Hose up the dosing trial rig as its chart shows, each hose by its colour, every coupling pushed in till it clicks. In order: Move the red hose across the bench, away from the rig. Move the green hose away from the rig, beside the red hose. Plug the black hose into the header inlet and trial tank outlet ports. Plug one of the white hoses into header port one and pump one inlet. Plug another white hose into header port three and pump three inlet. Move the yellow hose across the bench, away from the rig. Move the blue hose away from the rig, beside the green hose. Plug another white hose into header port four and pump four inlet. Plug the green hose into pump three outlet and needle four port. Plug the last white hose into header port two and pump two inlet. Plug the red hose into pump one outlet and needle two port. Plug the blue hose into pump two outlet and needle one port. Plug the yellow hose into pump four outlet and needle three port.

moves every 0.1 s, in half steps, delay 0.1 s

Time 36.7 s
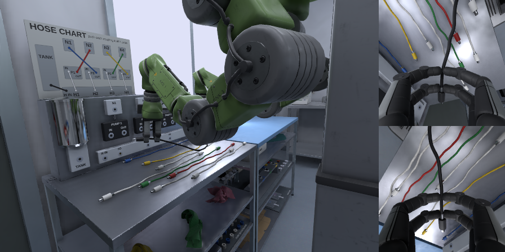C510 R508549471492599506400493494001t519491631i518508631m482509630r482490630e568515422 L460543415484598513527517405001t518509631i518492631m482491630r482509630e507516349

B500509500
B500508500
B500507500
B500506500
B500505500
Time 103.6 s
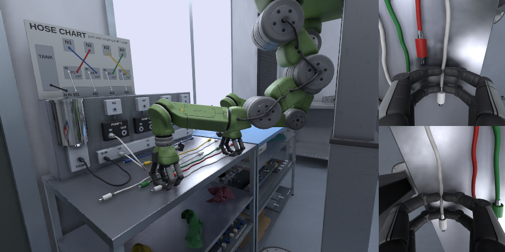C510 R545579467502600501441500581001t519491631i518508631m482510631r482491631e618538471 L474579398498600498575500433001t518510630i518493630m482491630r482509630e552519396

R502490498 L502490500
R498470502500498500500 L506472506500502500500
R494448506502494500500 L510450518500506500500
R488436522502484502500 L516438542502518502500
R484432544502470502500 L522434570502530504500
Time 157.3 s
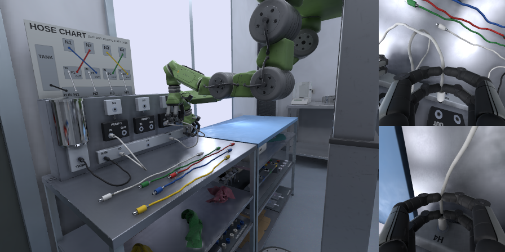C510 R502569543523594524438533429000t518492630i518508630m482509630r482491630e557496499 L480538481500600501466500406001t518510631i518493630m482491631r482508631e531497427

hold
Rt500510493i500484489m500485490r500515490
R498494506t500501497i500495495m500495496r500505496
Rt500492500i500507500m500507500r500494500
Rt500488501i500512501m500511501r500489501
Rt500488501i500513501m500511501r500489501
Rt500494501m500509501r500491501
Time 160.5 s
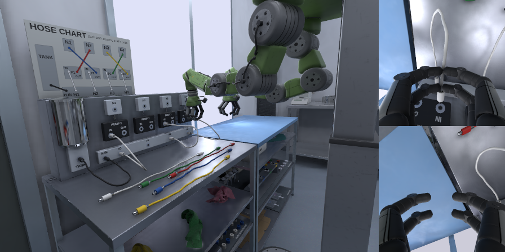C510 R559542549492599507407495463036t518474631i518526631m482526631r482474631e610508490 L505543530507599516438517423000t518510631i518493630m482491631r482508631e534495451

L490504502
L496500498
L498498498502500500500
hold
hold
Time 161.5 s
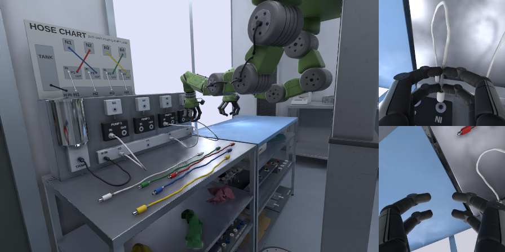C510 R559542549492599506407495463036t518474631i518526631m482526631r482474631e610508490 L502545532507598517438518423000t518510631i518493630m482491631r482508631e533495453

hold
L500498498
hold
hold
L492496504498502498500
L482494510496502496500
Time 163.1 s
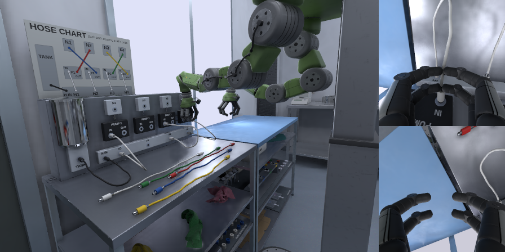C510 R559542549492599506407495463036t518474631i518526631m482526631r482474631e610508490 L498545535510598515437518424000t518510631i518493630m482491631r482508631e528489458

L486496510t500488492i500516490m500518488r500482489
L486496510t500487491i500517488m500520486r500481487
Li500517488r500480487
L492496504
hold
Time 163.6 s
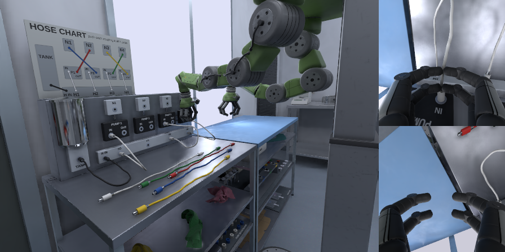C510 R559542549492599506407495463036t518474631i518526631m482526631r482474631e609508490 L496545536510598515437517424000t518510631i518494630m482491631r482508631e527487459

hold
hold
L494496502t500489492i500515490m500518488r500483489
Lt500497495i500504495m500507494r500494494
L496496500t500507499i500491500m500494499r500507499
L498494498t500510500i500486501m500489500r500512500
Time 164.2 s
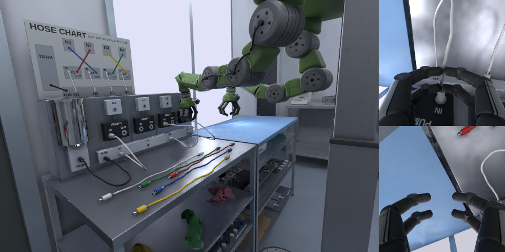C510 R559542549492599506407495463036t518474631i518526631m482526631r482474631e609508490 L496545536510598515437518424001t518510630i518493629m482491631r482509630e527487459

L502488492t500511501i500485502m500488500r500513501
R500498496 L510482484t500506500i500492501m500489500r500508501
R500498490500504500500 L514474470498496500500t500501500m500496500r500503500
R498500484500508502500 L514470454496490500500
R492506472500514502500 L510480430492478502500t500505500i500494500m500496500r500505500
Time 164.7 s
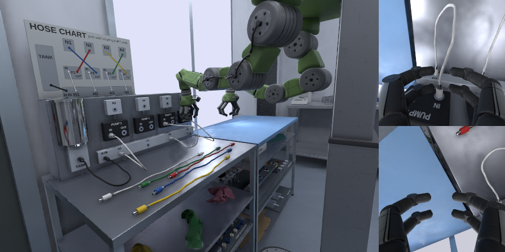C510 R558542549492600506406495465036t518474631i518526631m482526631r482474631e609508490 L497541533509599515439517422025t518520630i518480630m482478630r482521631e529488456

R486514458500522502500 L505496406488466502500t500506500
R480518450498528502500 L503510390486458502500m500496500
R478518446498530502500e500510492 L501514384486456504500e528532430
R478516446498530502500e504514482 L499516382484456502500e526526430
R480518446498530502500e506518482 L497518384484456502500
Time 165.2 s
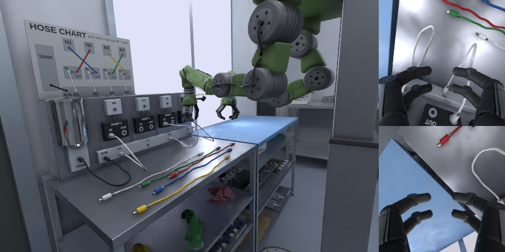C510 R554546539492599507401493485036t518474631i518526631m482526631r482474631e611513485 L499541509502600508465509407036t518526631i518474631m482475630r482525631e536496439

R478518446496528500500e502518486 L485520386488458502500
R474516444496526500500e498510488 L471520390492462500500
R470514442496524500500e496504488 L459522392494464498500
R468514440496522498500e498498494 L453522392496466498500e504522448
R468516440496522498500e496496496 L453524392498466500500e504530452
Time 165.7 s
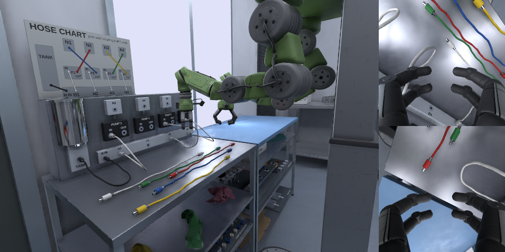C510 R546551522494600506401493513036t518474631i518526631m482526631r482474631e611516481 L491546476500600501505501400036t518526631i518474631m482474630r482526631e541501421

R470514440496522498500e496496494 L455524392498466500500e506524454
R470514440496522498500e496496496 L455522392498466500500e506518460
R470514440496522500500 L455522394498468500500
R470514440496522500500 L455524394498468500500
R470514440496522498500 L455524396498466502500
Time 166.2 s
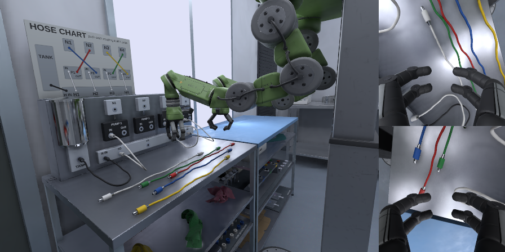C510 R537556506498600504406496534036t518474631i518526631m482526631r482474631e609516478 L479553447501600501535501406036t518526631i518474631m482474630r482526631e542507408

R470514440496524498500 L453522396498466502500
R470516440496524500500 L455522396498468500500
R470520444496522500500 L457524400498468502500
R474524448496522498500 L463530406498468502500
R478532456498520498500 L469538420498468504500
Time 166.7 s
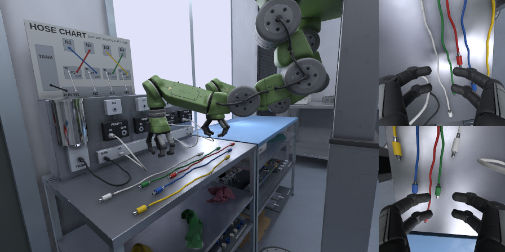C510 R528561490500600501416500554036t518474631i518526631m482526631r482474631e602519476 L466560420500600501562500422036t518526631i518474631m482474630r482526631e540510402

R484540466502518500500 L478546434496470504500
R490534478502514500500 L486538456496478504500
R496522486500508500500 L494524476496488504500
R500510494500504502500 L498510490
L502502500498498502500
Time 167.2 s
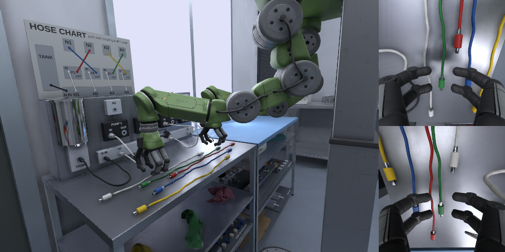C510 R525569483502600502424501564036t518474631i518526631m482526631r482474631e598523474 L461569406498600498577500436036t518526631i518474631m482474630r482526631e539514398

R504500500
L504498500500500500500
L502498500
hold
hold
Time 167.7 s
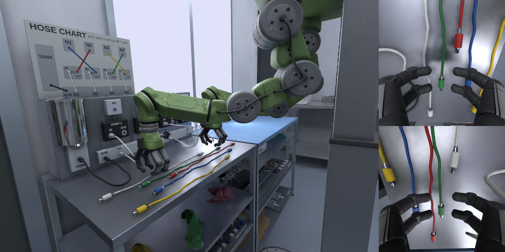C510 R525569483502600502424500565036t518474631i518526631m482526631r482474631e599524474 L461569406498600498577500436036t518526631i518474631m482474630r482526631e539514398

R504498502 L504498502
L504498504
R504500502 L504498504
hold
hold
hold
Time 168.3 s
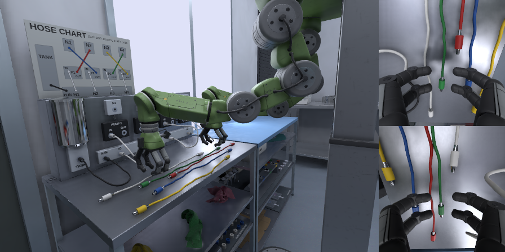C510 R525569483502600502424500565036t518474631i518526631m482526631r482474631e599524474 L461569407498600498577500436036t518526631i518474631m482474630r482526631e539514399

R504506500t500507500i500495500m500495500r500505500 L502506500t500493500i500505500m500505500r500495500
R504514500 L504514500500502500500
R504524500500498500500i500495500m500495500r500505500 L504522500500504500500i500505500r500495500
R504530498i500495500m500495500r500505500 L506528500500504500500i500505500m500505500r500495500
R504530498t500501500i500495500m500495500r500505500 L504530500t500499500i500505500m500504500r500496500
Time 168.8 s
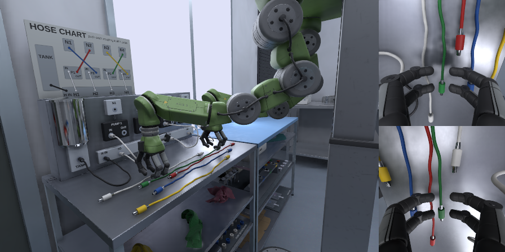C510 R525574483502600502423500564025t518480631i518521631m482521631r482479631e599525474 L461573407499600498576500435025t518520631i518479631m482479630r482521631e539515399

R502524500t500501500 L504526500500502502500t500499500
R502518500t500498499i500499499m500499499r500501499 L502518500t500502500i500501500m500501500
R504512500t500501499i500496498m500496498r500504498 L502512500t500499499i500504498m500504498r500495498
R504508500t500501500i500499500m500499500r500501500 L502504502t500499500i500501500m500501500r500499500
Ri500498500m500498500r500502500 L504500502500500500500t500498499i500502499m500502499r500498499
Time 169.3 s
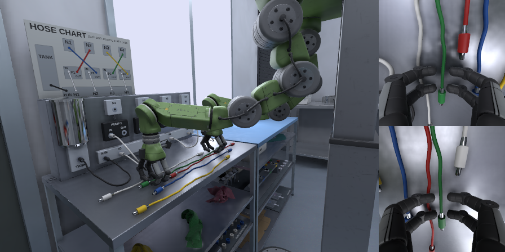C510 R525579483502600502423500564018t518482629i518516630m482516630r482484629e600528474 L462579407498600498575500434019t518519630i518484630m482484630r482516630e540518399

Rt500503500i500495498m500495498r500505499 L502500500t500496498i500505498m500505498r500496498
Rt500505499i500491496m500491496r500509497 Lt500498501i500502501m500502501r500498501
Lt500496501i500503501m500503501r500496501
Rt500504499i500494498m500494498r500507498 Lt500496502i500503502m500503502r500497502
Rt500503500i500497500 Li500504501m500504501r500495501
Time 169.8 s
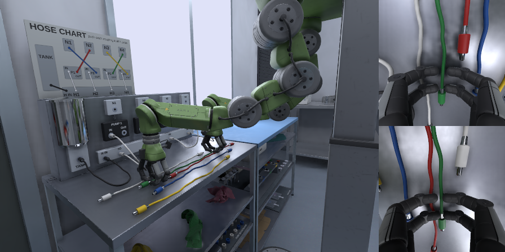C510 R525579483502600502423500564007t518486628i518509627m482509627r482490628e600528474 L462579407498600498575500434012t518515630i518487630m482487630r482513630e539518399

Rt500501501i500500501m500498500r500503500 Lt500496500i500505500m500505500r500495500
Rt500501502i500499501m500497500r500504500 Lt500496500i500505500m500505500r500494500
Rt500501501 Lt500496500i500505500m500500499r500500499
Lt500496500i500505500m500500499
Rt500502500m500496499r500505499 Lt500495499i500503499
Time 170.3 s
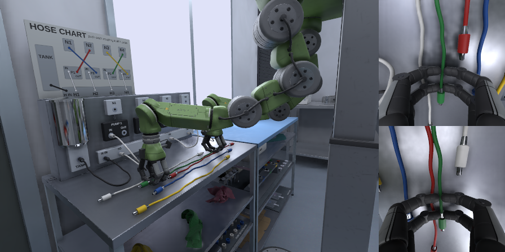C510 R525579483502600502423500564002t518489628i518507628m482509629r482490629e600528474 L462579407498600498575500434003t518510631i518491632m482489631r482510632e539518399

Ri500499500 Lt500498498i500504497m500504498r500495497
Lt500497496i500507495m500508496r500491496
Ri500498500 Lt500495496i500511494m500511495r500488495
Rm500495499 Lr500489495
hold
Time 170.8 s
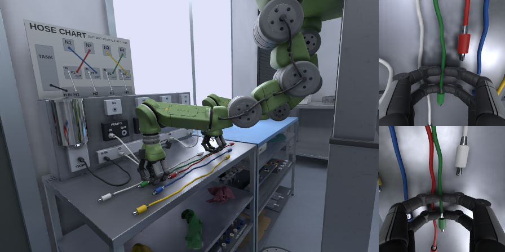C510 R525579483502600502423500564001t518490628i518507629m482509629r482490629e600528474 L462579407498600498575500434001t518509630i518492630m482489630r482508631e539518399

hold
Rt500502500i500498499r500506498
R504504502 L502498500
R504498502 L502492500
R504488502 L504482504
R502462502502498502500i500497499m500495498e498496500 L510460512500504500500r500490494
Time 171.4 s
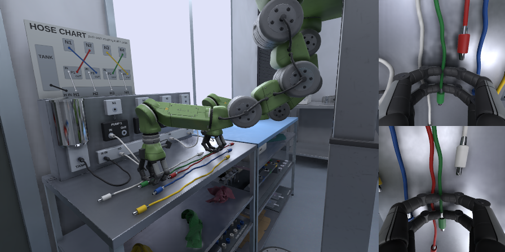C510 R525578483502600502423500564001t518490629i518507629m482509630r482490630e600527474 L462579407498600498575500434001t518510631i518492631m482490631r482508631e539518399

R502434506504492504500t500503499i500496498m500493497r500507497e492490500 L516438522502510502500
R510416520508484506500i500495498r500508497 L528428542502520506500
R516408536514476508500t500504498i500494497m500491496r500509496 L538428564504530508500
R520406548516470512500t500505498i500493496m500490495r500510495 L545434578504538508500
R524406556518466512500i500492496e512482502 L547436584504542508500e528492506
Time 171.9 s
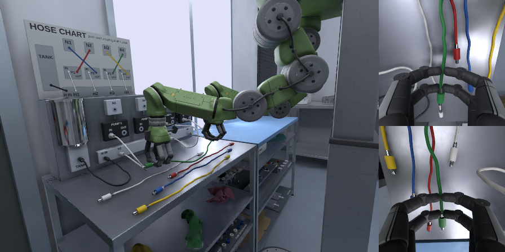C510 R526561487496600508417493555000t518490630i518507630m482509631r482491631e601524474 L467564416494600500565504424001t518510631i518493631m482490631r482508631e545513399

R524408558520466512500r500511494 L547438584504544508500
R524408558520466512500t500505497i500492495 L547438584506546508500
R524408558520466512500m500489494 L547438584506546508500e510496508
R526410558520466512500 L547440586504544508500e502498512
R524420562520466510500 L545446590500544506500e490494522
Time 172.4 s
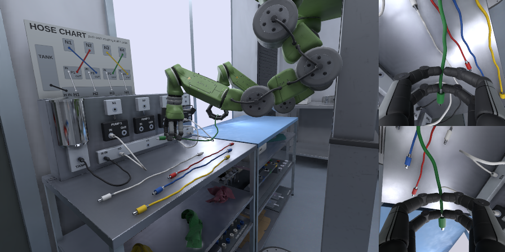C510 R532536503479596521406474523000t518491630i518507630m482509631r482491631e608519475 L479546439486599508528512405001t518510631i518493631m482490631r482508631e552511401

R520434566518466504500e506490504 L543456594496546502500e478488532
R516456568516464498500 L539472602488548500500
R512470570514464492500 L537480608482548498500
R512480570512466490500 L539486608478546496500
R514482570512466490500 L541486606478548496500
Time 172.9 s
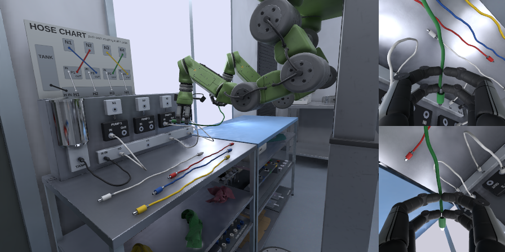C510 R536521521469591526405472486000t518491630i518507630m482509631r482491631e609513479 L490536465487599505485503401001t518510631i518493631m482490631r482508631e547506411

R514482570514466490500 L543484606480548496500
R512482568514466492500 L541486604480546496500
R506482564512470492500 L529494600480540498500
R498484558510476494500 L511508594480534500500
R484490546506486496500e482472526 L481524584484520502500
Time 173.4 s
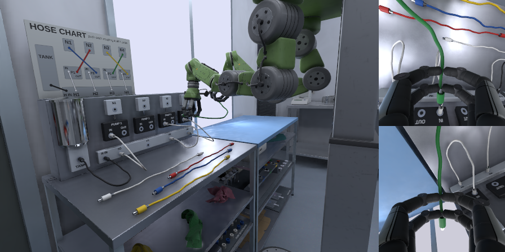C510 R539516540469591526412483455000t518491630i518507630m482509631r482491631e605508487 L499534494489599488445484418001t518510631i518493631m482490631r482508631e541494436

R476494534502494498500 L456538570488508504500
R480496518502498500500 L448542550t500494496
R488498506 L452536532500500502500
L464526516502500502500
L476516506
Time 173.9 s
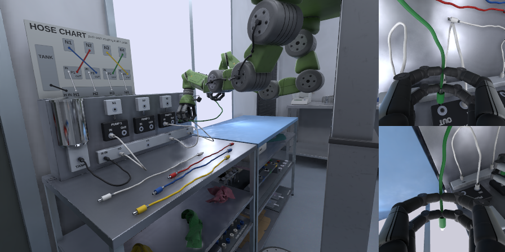C510 R535515549469592526416486448000t518491630i518507630m482509631r482491631e601504492 L491542511487597477438474426001t518510631i518493631m482490631r482508631e532491456

L486510500
L490504500
L496504498
hold
hold
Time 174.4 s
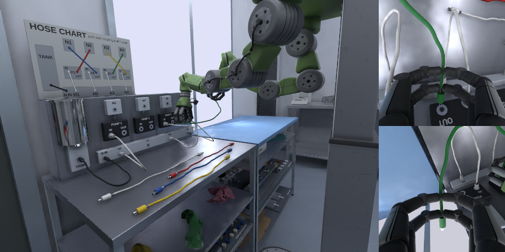C510 R534515549469591526416486448000t518491630i518507630m482509631r482491631e601504492 L486545513486597478438474426001t518510631i518493631m482490631r482508631e530491458

hold
hold
hold
R500498496 L500498494
R500498494 L500498492
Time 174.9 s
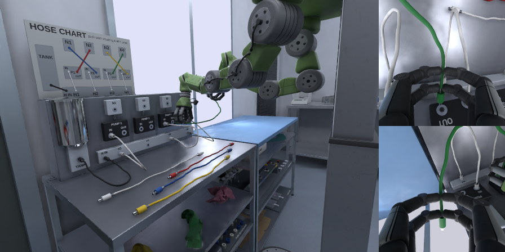C510 R534515549469591526416486448000t518491630i518507630m482508631r482491631e601504492 L486545513486597478438475426001t518510631i518493631m482490631r482508631e530491458

hold
hold
hold
L492498502502498504500
L484498508506498508500
L482496510
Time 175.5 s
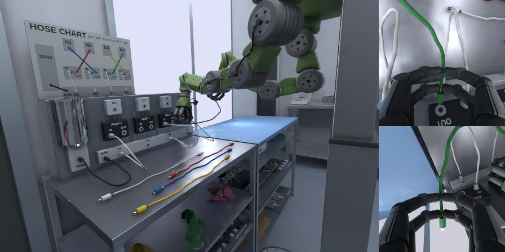C510 R534515548469591526416486448000t518491630i518507630m482508631r482491631e601504492 L485545513485597479439474425001t518510631i518493631m482490631r482508631e530492458

L486498510
L490498508
L492498504
hold
hold
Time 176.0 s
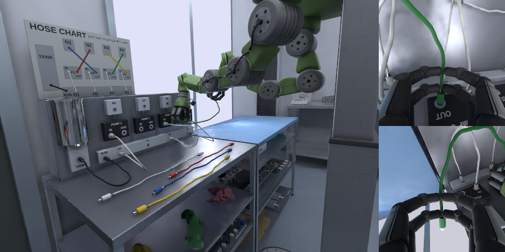C510 R534515548469591526416486448000t518491630i518507630m482508631r482491631e601504492 L482545516483597480440474425001t518510631i518493631m482490631r482508631e528490460

hold
L492498504t500492496i500511493m500512494r500488493
L486498508t500489492i500517488m500517489r500483488
L486496508t500488492i500518487m500519488r500481487
L490496506t500488492
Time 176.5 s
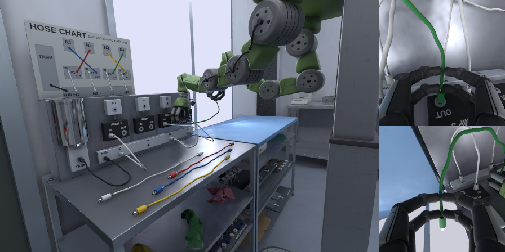C510 R534515548469591526416486448000t518491630i518507630m482508631r482491631e601504492 L481545517483597480440474425001t518509631i518493631m482490630r482508631e527489461

hold
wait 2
Lt500490493i500516489m500516490r500484489
Lt500498497i500505495m500506496r500494495
L496494500t500507499i500492499m500494499r500507499
L498494498t500511501i500487500m500490500r500512500
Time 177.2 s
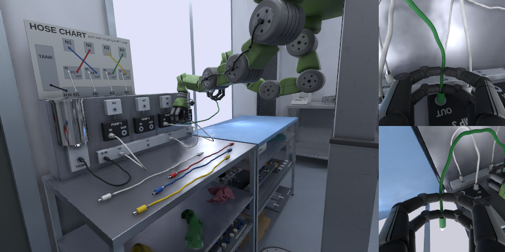C510 R535515548469591526416486448000t518491630i518507630m482508631r482491631e601504492 L480546517483597480439474425001t518510630i518493630m482490630r482508631e527488461

L502486496500498500500t500511501i500486501m500489500r500513500
R500498496 L514480490t500506501i500491501m500492501r500508501
R500496490498496500500 L526466476502496498500t500501500i500497501m500497501
R498494486496492498500 L534460456506492496500
R490494480494486496500 L538462430510484492500t500505500i500495500m500495500r500505500
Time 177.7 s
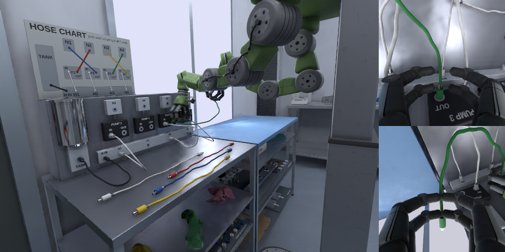C510 R533515548469592525416486447000t518491630i518507630m482508631r482491631e601504492 L482541516484597481441475423026t518521631i518479631m482479630r482521631e529489459

R478496474488480496500 L537470408514476490500
R462496468480476494500 L535480398518470492500
R450490466474474492500 L533488400522468496500
R440486464468472490500i500492495 L535494408528466502500r500501500
R432486464464470488500 L537496416530464506500e555554394
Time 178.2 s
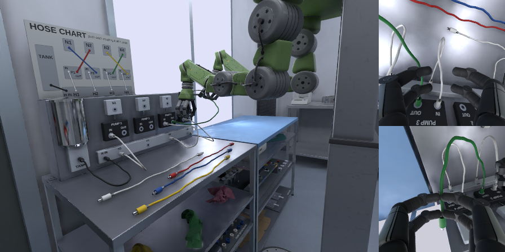C510 R526514541471596505426481435000t518491630i518506630m482508631r482491631e595495496 L493534494490599496458492410035t518526631i518474631m482474630r482525631e538496434

R434492474468474490500e434432542 L532496432524470506500
R440506490478482496500e444454536 L522500454516480504500
R454516504488490500500e460482528 L512502476508488502500
R470518510e472504518
R482512510 L502498498
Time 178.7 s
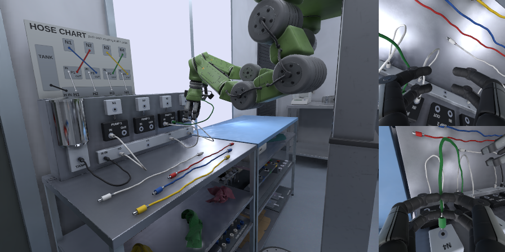C510 R509514535481595477439470427000t518491630i518506630m482509631r482491631e580481506 L499533479484598514479510403036t518526631i518474631m482474630r482526631e549506414

R492506506
hold
hold
hold
hold
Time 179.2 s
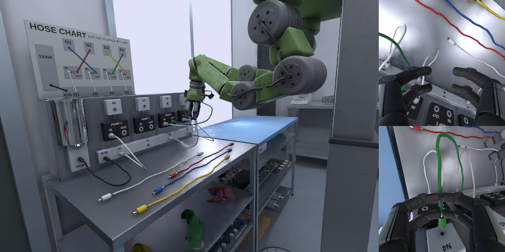C510 R507516537480595476439469427000t518491630i518506630m482509631r482491631e578482507 L499533479484598513480510403036t518526631i518474631m482474630r482526631e549506414

hold
hold
L502500500
R502498500 L502500500
L502500500
